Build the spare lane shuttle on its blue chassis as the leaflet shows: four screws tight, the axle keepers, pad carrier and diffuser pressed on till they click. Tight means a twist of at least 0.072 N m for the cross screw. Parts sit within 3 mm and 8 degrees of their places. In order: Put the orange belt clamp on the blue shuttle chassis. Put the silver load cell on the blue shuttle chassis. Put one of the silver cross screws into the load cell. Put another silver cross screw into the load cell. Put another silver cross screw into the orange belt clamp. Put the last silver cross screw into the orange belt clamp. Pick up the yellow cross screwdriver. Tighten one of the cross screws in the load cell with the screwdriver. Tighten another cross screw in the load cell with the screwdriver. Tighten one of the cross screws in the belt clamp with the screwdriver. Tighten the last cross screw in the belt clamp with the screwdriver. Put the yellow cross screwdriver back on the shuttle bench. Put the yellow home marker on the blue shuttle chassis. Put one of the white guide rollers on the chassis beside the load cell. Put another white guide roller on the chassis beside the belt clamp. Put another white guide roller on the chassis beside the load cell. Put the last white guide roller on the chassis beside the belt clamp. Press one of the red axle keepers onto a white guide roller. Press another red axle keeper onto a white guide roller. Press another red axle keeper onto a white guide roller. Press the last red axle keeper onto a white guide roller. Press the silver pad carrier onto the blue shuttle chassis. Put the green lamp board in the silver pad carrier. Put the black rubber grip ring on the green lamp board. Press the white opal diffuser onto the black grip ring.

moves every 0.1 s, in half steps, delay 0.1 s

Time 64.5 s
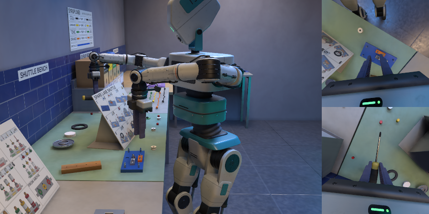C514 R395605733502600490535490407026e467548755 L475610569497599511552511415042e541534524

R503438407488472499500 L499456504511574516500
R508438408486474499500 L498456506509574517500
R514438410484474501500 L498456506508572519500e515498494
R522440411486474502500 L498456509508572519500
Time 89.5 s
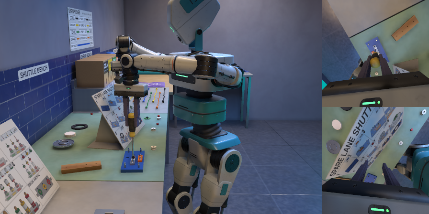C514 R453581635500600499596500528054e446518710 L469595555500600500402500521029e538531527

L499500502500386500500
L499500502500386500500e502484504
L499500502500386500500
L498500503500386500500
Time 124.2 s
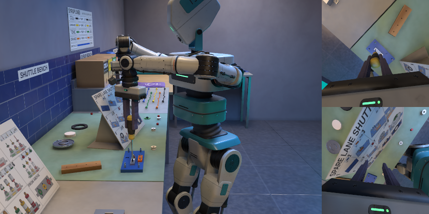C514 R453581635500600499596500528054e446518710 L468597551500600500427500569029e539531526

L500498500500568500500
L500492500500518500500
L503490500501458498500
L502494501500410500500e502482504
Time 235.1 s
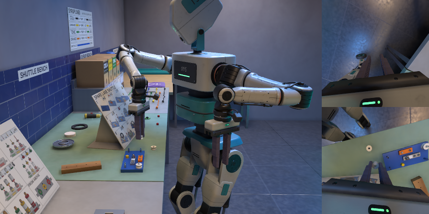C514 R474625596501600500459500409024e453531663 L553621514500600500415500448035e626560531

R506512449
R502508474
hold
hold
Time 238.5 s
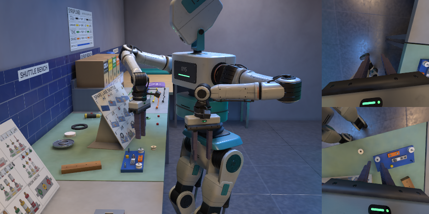C514 R474617589500600499459499409034e456530657 L536624537501600499401500485044e612551521

R489470590501500498500e475464582 L435508589502544501500
R487480596e476474587 L434508586502544501500
R486482597e481480591 L435510589502544501500
R488484599e486484595 L433510587502544501500
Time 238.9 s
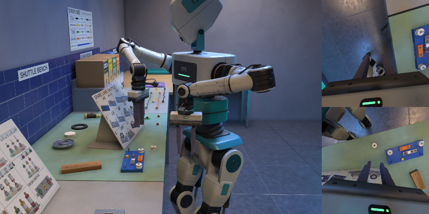C514 R472611608500600499459499409034e451522675 L523626556501600499402501519044e585541514

R488484599e492488597 L433508587502546501500
R488484599e498492599 L434508590502546501500
R487484596 L434510590502544501500
R488484594 L433508587502544501500
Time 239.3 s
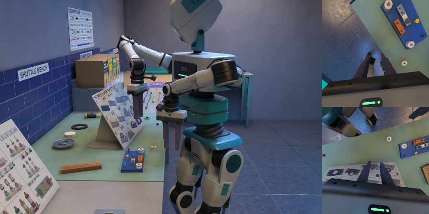C514 R469607629500600499459499409034e449519697 L509628575501600499414501551044e554536518

R488486584 L434508586503544502500
R492488567 L434510586502544501500
R496492542 L442508576502540501500
R498498519 L454506560500532503500
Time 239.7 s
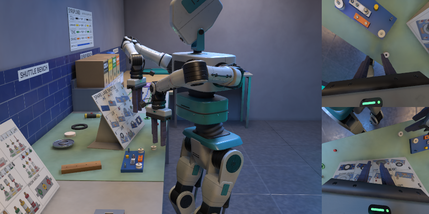C514 R467604646500600499459499409034e451521717 L494630594501600499435501576044e530538531

R499500504 L471504538500520503500
L488502516502508501500
L498500503
hold
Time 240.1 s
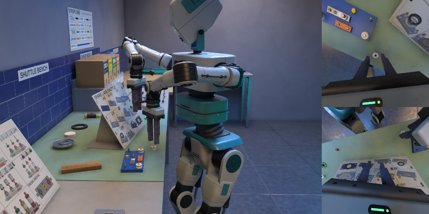C514 R467604647500600500459500409034e452521720 L489631601501600500446501584044e521539538

hold
L498514499
L498526499
L500528500
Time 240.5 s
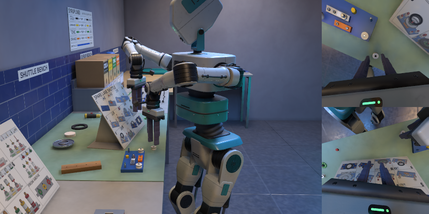C514 R467604647500600500459500409034e452521719 L489633601500600500445500584044e521540538

L500522500
L500520500e496504502
L500520500500500500460
L500516500500500500460
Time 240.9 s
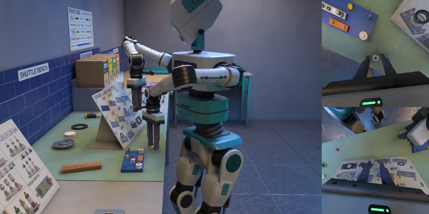C514 R467603647500600500459500409034e452521719 L489638601500600500445500584044e520543539

L500510500499500502460
hold
L500500500500502500467
L500500500
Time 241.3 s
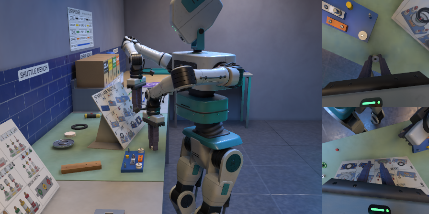C514 R467604647500600500459500409034e452520719 L489640601500600499445500584025e520544539

hold
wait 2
R488484516500502500510 L500478500
R475468536 L496456495
R464452553500502500500 L488442476
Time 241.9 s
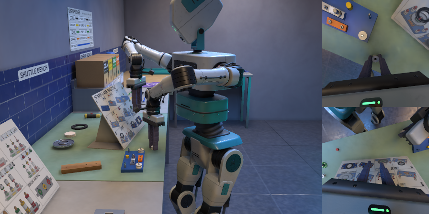C514 R466602648500600500459500409034e452520721 L489638601500600500446500584024e520543539

R457442563500504500500 L480444454
R453438568500504500500 L468462433
R451436571502504501500 L461484420
R450436572503504500500 L457496414500502500500
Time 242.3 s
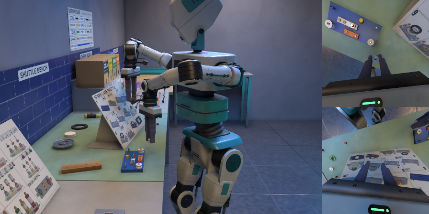C514 R457590661501600499457499410044e459524737 L485627592500600500446500584024e526537533

R450434572503504500500 L458500413
R450434572502504501500 L458500410
R450436572502504501500e525504524 L458500410499502502500
R450436572503504500500 L458500413e510504493
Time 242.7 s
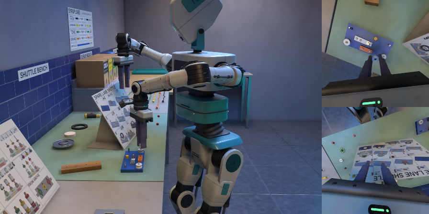C514 R447576677501600498454499411044e466529748 L476626573500600500447500585024e533539528

R450434572503504500500 L458500413
R451440574502504501500e516492512 L459500418
R453452575503504502500e527474513 L463502424498502499500
R464490580503504502500e533492525 L470506437
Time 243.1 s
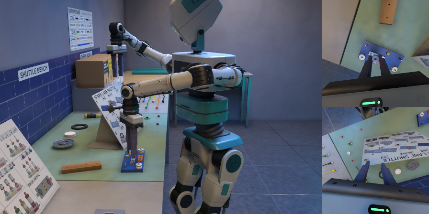C514 R436563693501600498452499412044e470529752 L466626554500600501448499585024e534541527

R474532586503506502500e535526537 L476510452
R485562579e531550539 L487508475
R491550548503502500500 L496502492499500502500
R497522518
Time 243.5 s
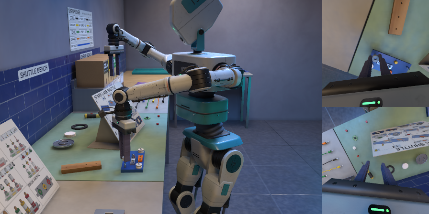C514 R430567710500600499449499414044e477533759 L461628544501600500448500586024e533543528

hold
hold
hold
hold
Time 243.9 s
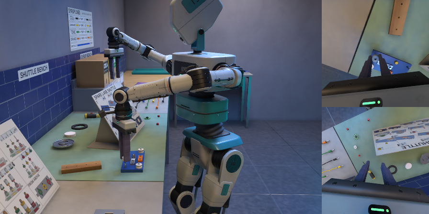C514 R430570712501600500449500414044e478535760 L461628543500600500448500586024e533543527

hold
R494520508 L498506499
R488542519499502502500 L497514500500502500500
R480564530 L497516500
R475576536500504500500 L500512500
